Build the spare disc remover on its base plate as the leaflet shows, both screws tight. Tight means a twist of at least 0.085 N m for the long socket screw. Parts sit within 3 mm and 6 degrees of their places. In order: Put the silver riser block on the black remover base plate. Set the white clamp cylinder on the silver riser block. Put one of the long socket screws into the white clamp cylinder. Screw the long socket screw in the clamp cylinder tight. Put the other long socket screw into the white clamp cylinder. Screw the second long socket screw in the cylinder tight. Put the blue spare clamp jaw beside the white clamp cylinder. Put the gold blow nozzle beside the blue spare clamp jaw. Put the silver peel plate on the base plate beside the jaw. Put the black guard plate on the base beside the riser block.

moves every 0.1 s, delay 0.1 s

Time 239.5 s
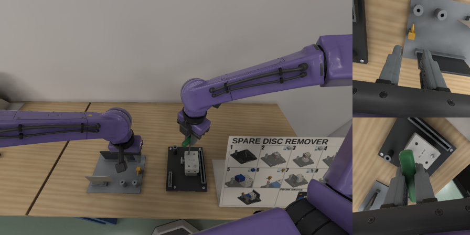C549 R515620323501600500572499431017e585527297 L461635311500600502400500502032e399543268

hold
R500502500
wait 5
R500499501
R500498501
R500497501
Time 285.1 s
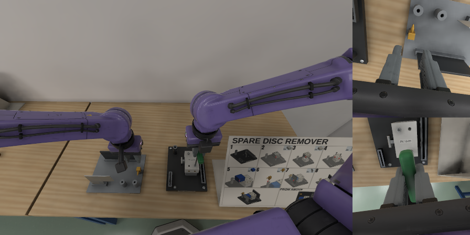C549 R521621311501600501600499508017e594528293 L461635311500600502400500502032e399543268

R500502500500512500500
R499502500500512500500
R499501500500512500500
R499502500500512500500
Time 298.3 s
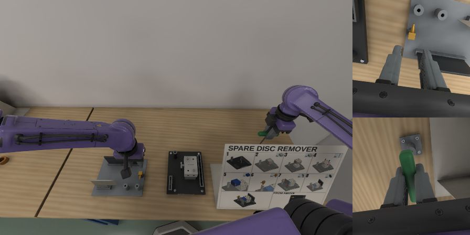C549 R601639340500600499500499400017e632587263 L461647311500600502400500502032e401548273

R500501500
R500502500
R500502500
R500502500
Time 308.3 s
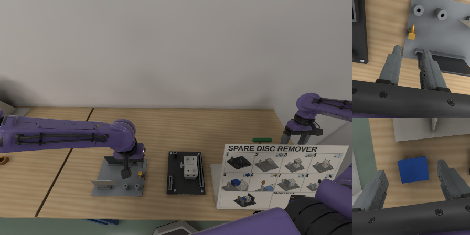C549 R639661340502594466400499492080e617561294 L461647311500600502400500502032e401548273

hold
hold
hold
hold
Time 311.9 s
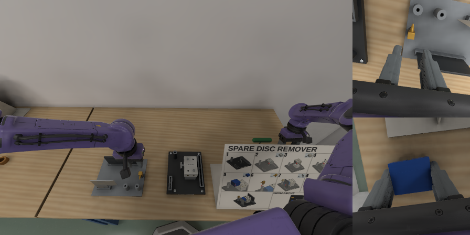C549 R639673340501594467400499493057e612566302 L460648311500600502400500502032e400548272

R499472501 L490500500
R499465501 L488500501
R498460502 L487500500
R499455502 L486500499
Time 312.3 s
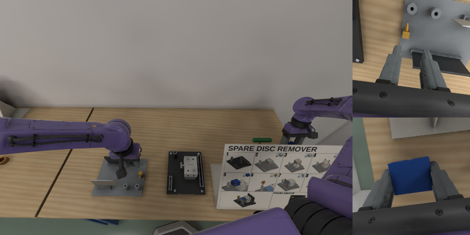C549 R639663341501595467400499493057e612558299 L456648311500600502400500502032e398548270

R498453502 L486500498e489503492
R495452502499498500500 L486500498e490503492
R489453503499496500500 L486500498e490503492
R482456504499493500500 L486500499e491502492
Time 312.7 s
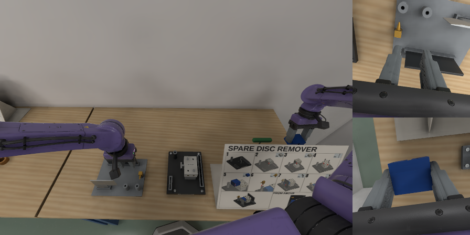C549 R637647342502595467400499491057e611549295 L451648310500600502400500502032e394549268

R476459504499491500500 L485500500e491502492
R471462504499489500500 L485500501e491503492
R467464504499488500500 L484501501
R463472504499486500500e488479493 L485500500
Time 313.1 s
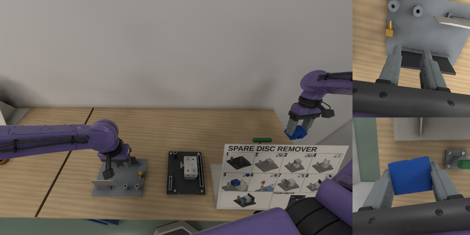C549 R629634343506594467402499479057e606539292 L446648310500600502400500502032e391550265

R460482504499485501500 L485500499
R457492502500483501500 L486499499
R455497502500482501500 L487499500
R452499500500481500500 L488499501
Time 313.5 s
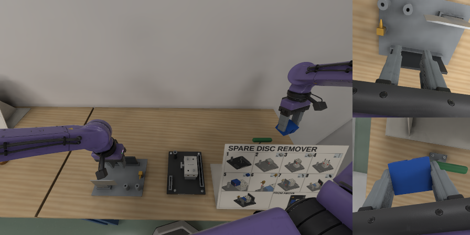C549 R615629344512594469408499461057e602533291 L442647310500600502400500502032e388550262

R451499499500481500500e486489501 L488499501500499501500
R451499499500481500500e487491502 L489500500
R452500500500482501500e488493503 L492500500
R453500502500482501500e485494506 L495500499
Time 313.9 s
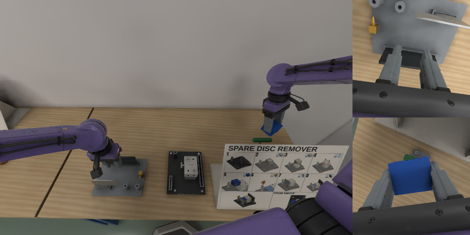C549 R599629344519594472419499441057e598529291 L438647310499600502400499501032e387550260

R454500503500482501500e484495508 L497500500
R453501504500481500500e482496510
R451503503500481500500e481497511 L498500500
R450505501500482500500e480498513
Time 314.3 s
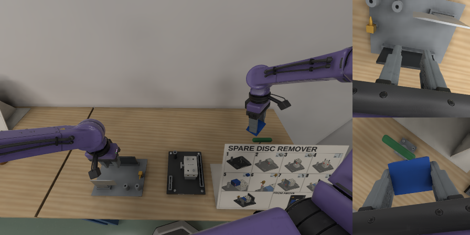C549 R585629345524594476432499427057e593528293 L437647310499600502400499501032e386550259

R451506500500483501500e480499512
R452507499500483501500e479500512
R453508498500482501500e478501512
R452509496500482501500e477501512
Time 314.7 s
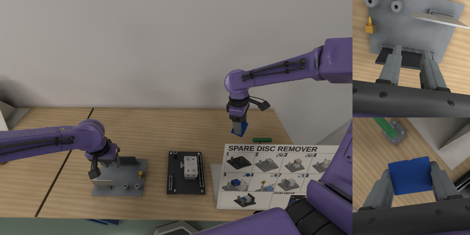C549 R566632345529594482451498413057e584528299 L437647310499600502400499501032e386550259

R452510495500483501500e475501513
R451510496500483500500e474503513
R451510497500483500500
R451510498500482501500
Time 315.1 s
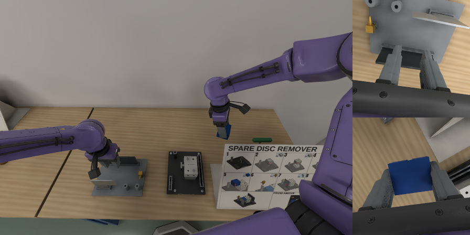C549 R550635343532594488469498405057e575528303 L437647310499600502400499501032e386551259

R451510498500482501500
R452510497501483501500
R454509496501483501500
R456508491500486501500e473506507
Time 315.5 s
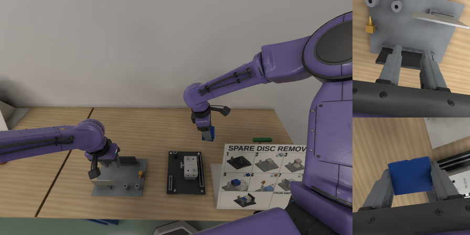C549 R534639342533594495490499401057e564530307 L437647310499600502400499501032e386550259

R458507485500489501500e475505505
R461507476500494500500
R464508469
R467508464
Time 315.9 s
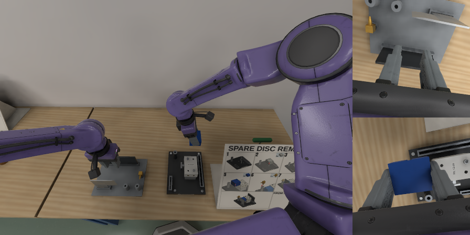C549 R520642336534594499500499400057e554531307 L437647310499600502400499501032e386551259

R469508463
R472508465
R474509468e479502497
R480511473
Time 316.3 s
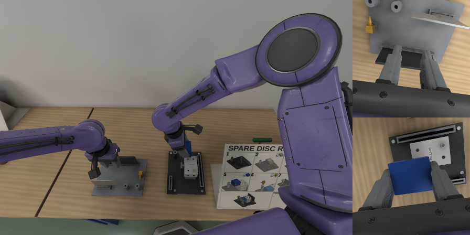C549 R511645324534594499500499400057e545531305 L437647310499600502400499501032e386551259

R484513479
R490515485
R494515490
R497513493
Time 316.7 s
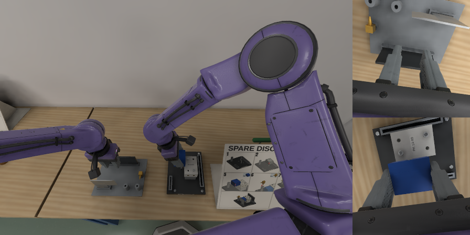C549 R506650318534594498500499400057e540533305 L437647310499600502400499501032e386551259

R499510496
R499506498
R500503499
hold
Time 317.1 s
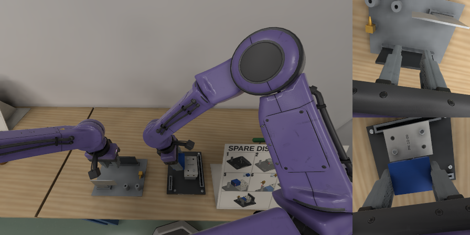C549 R506652316533594498500498400057e538535306 L437647310499600502400499501032e386551259

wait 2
R500500499
R499501499
R499503499
R500504499
R500504499
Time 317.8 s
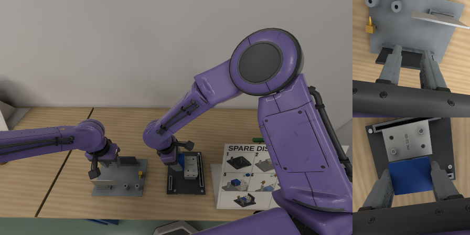C549 R505653316533594498499498400057e537535306 L437647310499600502400499501032e386551259

R501503499
hold
hold
R500500500
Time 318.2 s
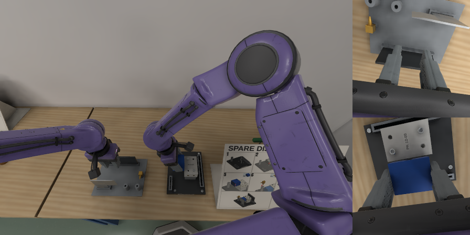C549 R506654316533594498500499400057e537536306 L437647310499600502400499501032e386551259

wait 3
R500501500
R500502500
R500504500
R499504500
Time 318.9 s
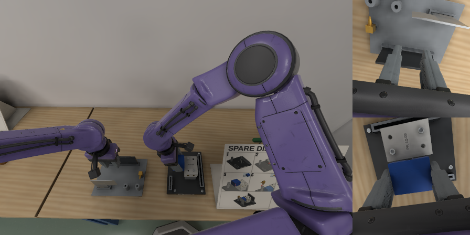C549 R506655316533594498500499400057e536536306 L437647310499600502400499501032e386551259

R499503501
R500502501
R500502501
hold
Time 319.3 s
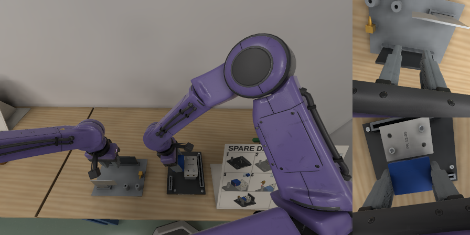C549 R505656316533594498500498400057e536537307 L437647310499600502400499501032e386551259

R500501500
R500501500
hold
R500502500
R499502501501500501500
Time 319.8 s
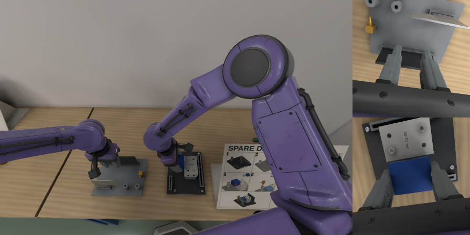C549 R505657316534594498500498400057e536537307 L437647310499600502400499501032e386551259

hold
R499501501
R499502500
R499504500 L500500500
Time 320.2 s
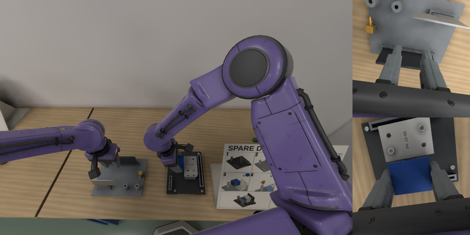C549 R505657316533594499500499400057e535538307 L437647310499600502400499501032e386551259

R499505500
R499504501
R499504501
R499505500
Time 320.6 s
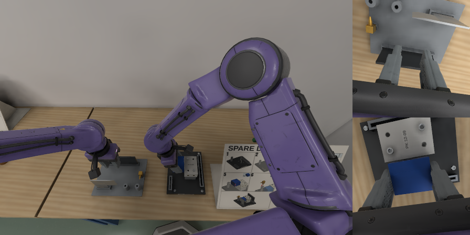C549 R505659316533594499500499400057e534539307 L437647310499600502400499501032e386551259

R499506500
R500506501
R500505501
R500504502
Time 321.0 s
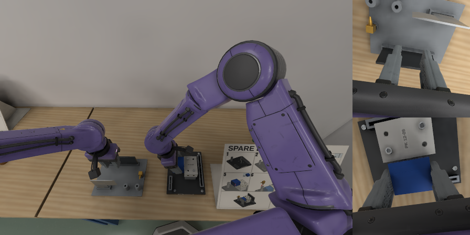C549 R505661316533594499499499400057e534540308 L437647310499600502400499501032e386551259

R500504502
R500505502
R500505502
R500504501
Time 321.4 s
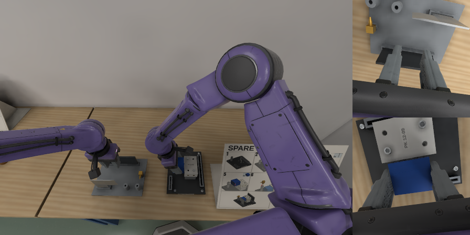C549 R505663317533594499499499400057e533541309 L437647310499600502400499501032e386551259

hold
R500502501
R500502501
R500502501
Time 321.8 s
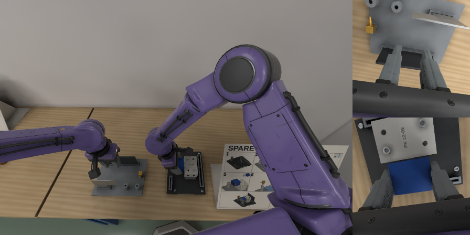C549 R505663316533594499500499400057e533541308 L437647310499600502400499501032e386551259

R500502501
R500502501
R500503501
hold
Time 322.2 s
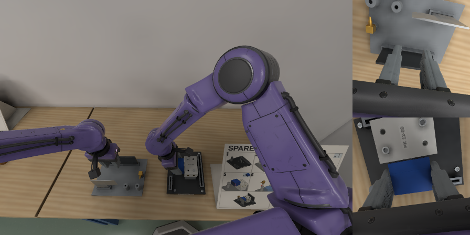C549 R505664316533594499499499400057e532542309 L437647310499600502400499501032e386551259

R500502502
R500503502
R500500501500500500500
hold
hold
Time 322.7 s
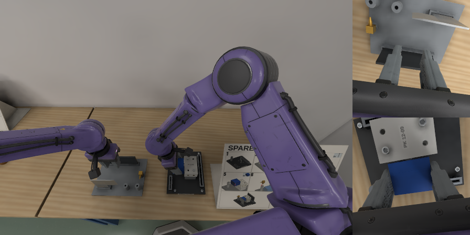C549 R505664317533594499499499400057e532542309 L437647310499600502400499501032e386551260

hold
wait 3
R499501502
R499503502
R499504502
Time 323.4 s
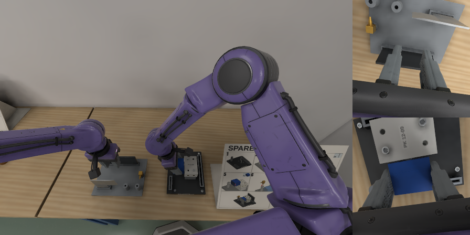C549 R505664317533594498499499400057e532542309 L437647310499600502400499501032e386551260

R499505502
hold
hold
hold
hold
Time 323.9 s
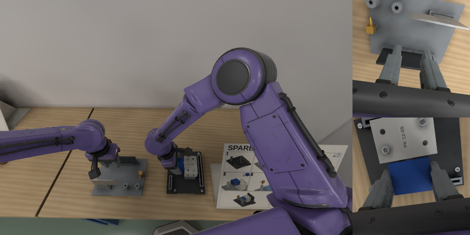C549 R505664317534594499499499400057e531542309 L437647311499600502400499501032e386551260

hold
hold
hold
R500500502500500500500
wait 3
R500500500
hold
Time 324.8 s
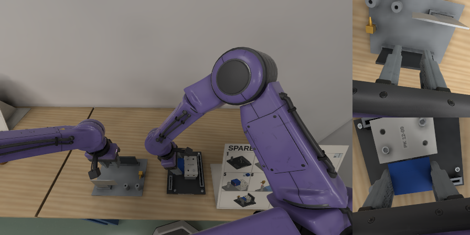C549 R506664317534594498499499400057e532542309 L437647310499600502400499501032e386551259

hold
hold
hold
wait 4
R500500500500500500514
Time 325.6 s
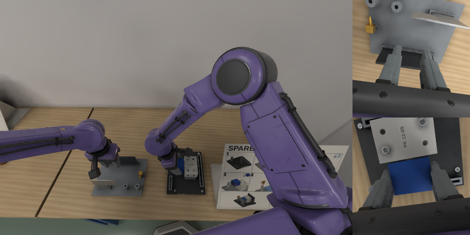C549 R506664316534594499499499400057e532542308 L437647310499600502400499501032e386551259

R500500500500500500510
hold
hold
hold
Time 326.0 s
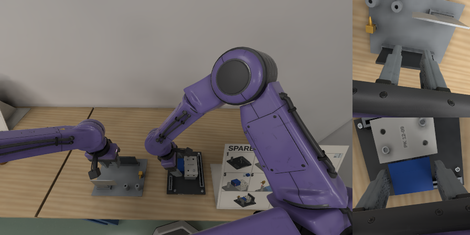C549 R506664316534594499499499400067e532542308 L437647310499600502400499501032e386551259

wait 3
R499499501500500501500
R499497502 L501500500
R498490502 L502500500
R499481501 L503500500
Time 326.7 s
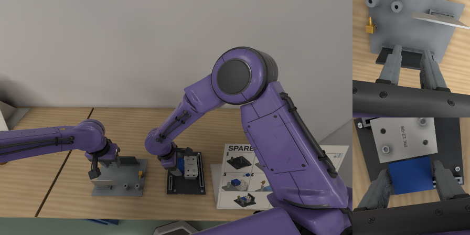C549 R505664317533594498499499400067e532541308 L437647310499600502400499501032e387550259

R500472503 L504501500
R504467507500500501500 L505501499
R508466515500499503500 L506502499
R513468522500499506500 L507502499
